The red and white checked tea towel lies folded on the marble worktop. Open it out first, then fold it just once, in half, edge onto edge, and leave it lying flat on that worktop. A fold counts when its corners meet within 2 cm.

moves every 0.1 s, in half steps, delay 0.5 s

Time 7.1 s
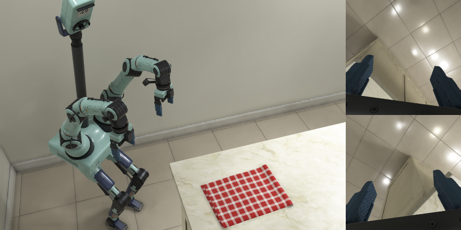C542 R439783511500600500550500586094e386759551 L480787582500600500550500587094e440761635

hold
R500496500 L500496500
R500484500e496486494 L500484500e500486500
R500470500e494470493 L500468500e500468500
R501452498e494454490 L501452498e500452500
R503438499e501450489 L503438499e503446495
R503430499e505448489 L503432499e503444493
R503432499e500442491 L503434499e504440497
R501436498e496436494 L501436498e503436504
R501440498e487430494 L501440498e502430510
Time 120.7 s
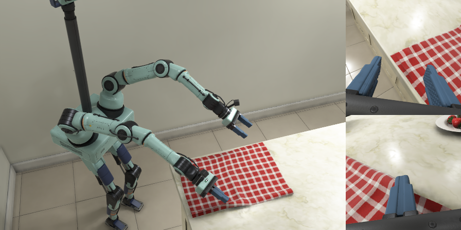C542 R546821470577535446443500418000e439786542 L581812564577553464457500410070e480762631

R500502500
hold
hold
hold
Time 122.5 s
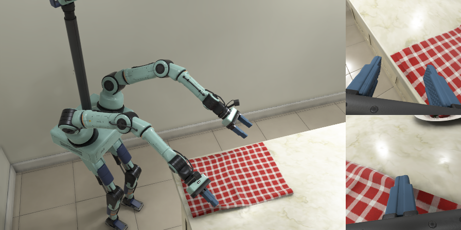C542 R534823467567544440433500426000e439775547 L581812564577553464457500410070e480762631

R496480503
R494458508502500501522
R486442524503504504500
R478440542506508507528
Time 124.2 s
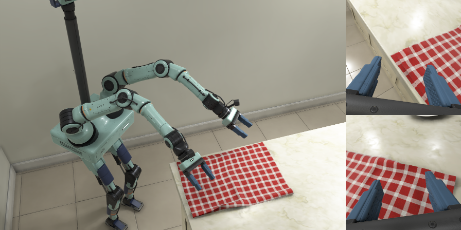C542 R525810484557553437426500433070e439761572 L581812564577553464457500410070e480762631

R578536429487476485471
R568534437489480486500
R553534450490484489500
R535534468
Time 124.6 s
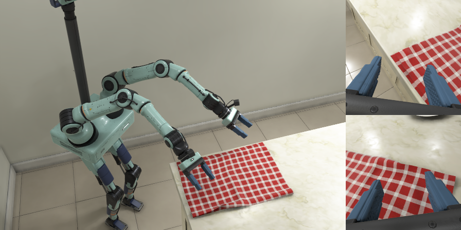C542 R525810484558552437426500432056e439762571 L581812564577553464457500410070e480762631

R521536483
R512534494
R505534498501498498500
R504534497
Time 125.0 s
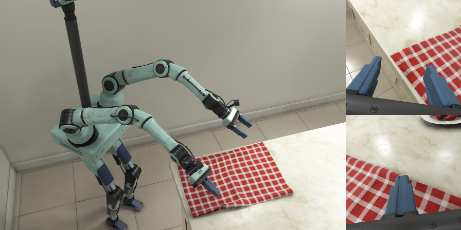C542 R537816474568545442435500424000e440773553 L581812564577553464457500410070e480762631

R504534497
R503524499
hold
hold
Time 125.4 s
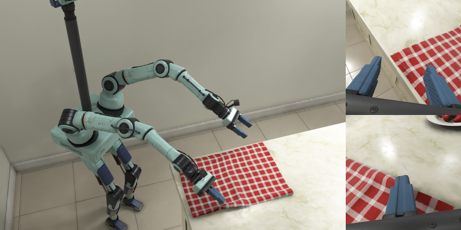C542 R542822470571541443438500421000e440783546 L581812564577553464457500410070e480762631

R500502500
hold
hold
hold
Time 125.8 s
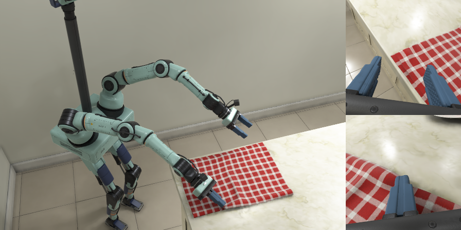C542 R542827469572541444439500421000e440787545 L581812564577553464457500410070e480762631

R497474501 L487494509501500503500
R494448504500500500510 L476490517502500505503
R479426517501502503508 L466484526504502506500
R460428537504504506516 L463482527505502509500
R438444561508506511500 L462482528505502509500
R419462581514506513519 L463482527505502509500
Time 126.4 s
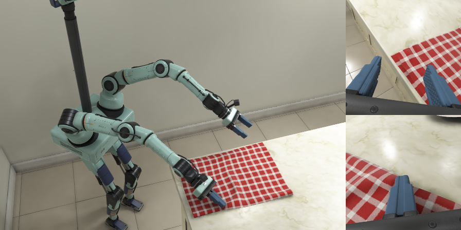C542 R542827469572541444439500421000e440788545 L581812564577553464457500410070e480762631

R405474592515506516500 L463482527503502508500
R399480596515508516511 L463482527503502508503
R397480595515508516500 L462482528503500508500
R398480593515510516511 L463484527505500509500
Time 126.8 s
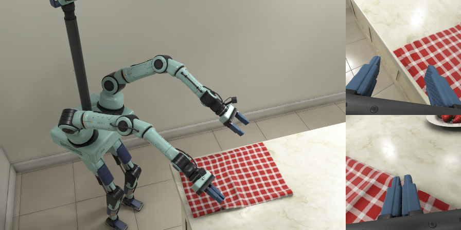C542 R540818471571542444438500422008e439776548 L577810567575556464457500410073e478756635

R398478593516510517500e451432607 L461482526505502509500
R399478591516510518510e450444614 L463482527505502509500
R399476591516510518500e447454612 L462482528505502509500
R399476591514510518511e445464616 L463482527503502508500
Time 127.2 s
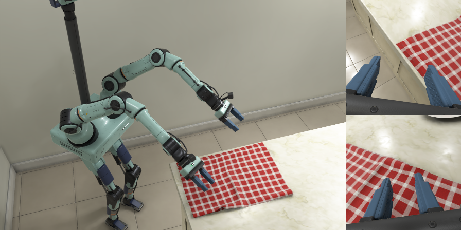C542 R526812485566551445435501424038e433753560 L571807572572560465456500410075e475750640

R398476593515510516500e441474616 L463484527505502509503
R398476593515510516511e437482614 L463482527505502509500
R400476594515510516500e432488610 L461482526505500509500
R404476590513510515500 L464482525503500508500
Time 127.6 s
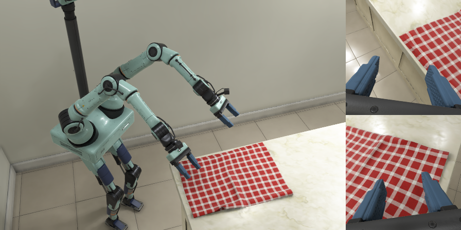C542 R510809501559561447432501427059e424740576 L565804576569564466455500410076e472745645

R431482562510508511500 L474488518
R462488533
R487496509
hold
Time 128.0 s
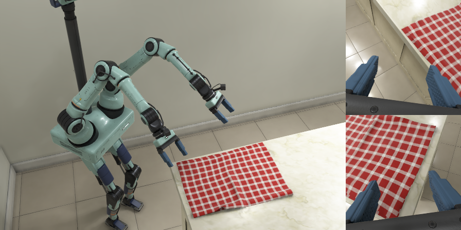C542 R494805517550570450429501430081e415734594 L559801581565568467454500411079e468740650

hold
hold
hold
hold
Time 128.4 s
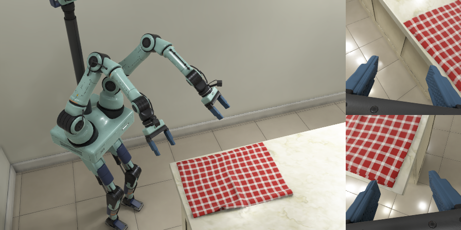C542 R481802528544576452426501433081e406733607 L554799584563570467454500411079e465737653

hold
hold
hold
hold
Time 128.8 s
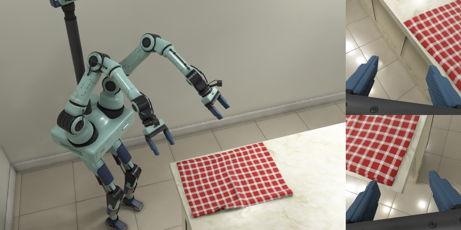C542 R481802529543577452426500433081e406733607 L554799584563571467454499411079e465737653

hold
hold
hold
hold
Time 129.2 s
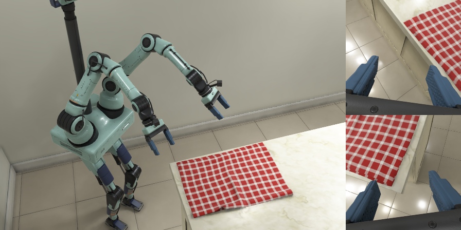C542 R481802529543577452426500433081e406733607 L554799584563571467454499411079e465737653

hold
hold
hold
hold
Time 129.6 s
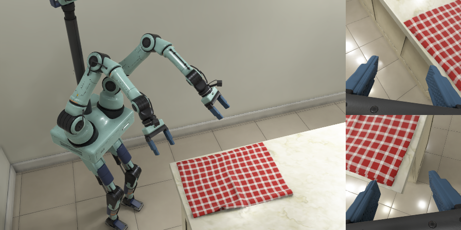C542 R481802529543577452426500433081e406733607 L554799584563571467454499411079e465737653

done
